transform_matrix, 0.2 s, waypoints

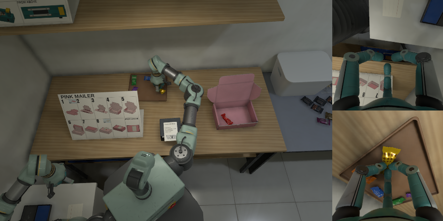R 544 -468 22, 0 0 -100, 27 96 0, 5, tips 0 -11 145, 9 6 144, -8 5 143. L 340 252 161, 0 0 -100, -1 100 0, 21, tips 0 18 132, 16 -10 133, -16 -9 133. Base. Camera -172 3 1192, 41 -29 -86, -64 -77 -4
right matrix: -0.963 0.269 0.001 0.544 0.269 0.963 0.001 -0.468 -0.001 0.001 -1.000 0.022; gripper: 0.005; thumb: 0.000 -0.011 0.145; index: 0.009 0.006 0.144; middle: -0.008 0.005 0.143
left matrix: -1.000 -0.007 0.000 0.340 -0.007 1.000 0.002 0.252 0.000 0.002 -1.000 0.161; gripper: 0.021; thumb: 0.000 0.018 0.132; index: 0.016 -0.010 0.133; middle: -0.016 -0.009 0.133
base: 0.000 0.000 0.000

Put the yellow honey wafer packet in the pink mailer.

right matrix: -0.963 0.269 -0.003 0.543 0.269 0.963 -0.004 -0.466 0.001 -0.005 -1.000 0.024; gripper: 0.000; thumb: 0.000 0.002 0.138; index: -0.005 -0.003 0.135; middle: 0.004 -0.003 0.135
left matrix: -1.000 -0.007 0.000 0.340 -0.007 1.000 0.002 0.252 0.000 0.002 -1.000 0.160; gripper: 0.020; thumb: 0.000 0.017 0.132; middle: -0.016 -0.009 0.132
